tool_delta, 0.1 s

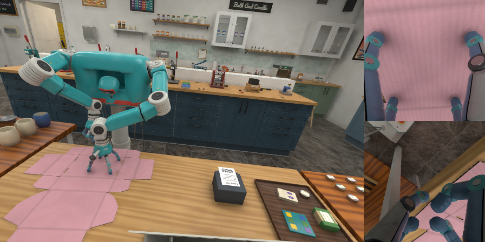R -483 560 846, 0 97 -26, -2 -26 -97, 5, tips 0 0 123, 20 0 91, 0 19 91, -19 0 91. L -336 574 659, 0 100 0, -74 0 -67, 126, tips 0 73 123, 73 0 123, 0 -71 123, -72 0 123. Base. Camera 1387, 4 41 91, 100 -9 0

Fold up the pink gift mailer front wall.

R500486497500500500500t500501499i500500500m500500500r500500501 L495495505500500501500t500499500i499500501m500501500r500500500 B500500500
